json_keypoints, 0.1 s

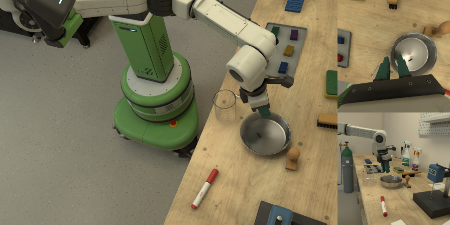R 274 666 983, -11 25 -96, 91 41 0, 24. Camera 801 751 1844, -41 -35 -84, -40 90 -18
{"arm": {"points": [287.3, 635.9, 1098.7, 254.1, 656.9, 983.3, 293.9, 674.9, 983.3]}}

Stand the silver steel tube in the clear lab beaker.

{"arm": {"points": [256.2, 605.5, 1095.2, 222.8, 650.6, 986.9, 265.2, 661.1, 987.0]}}
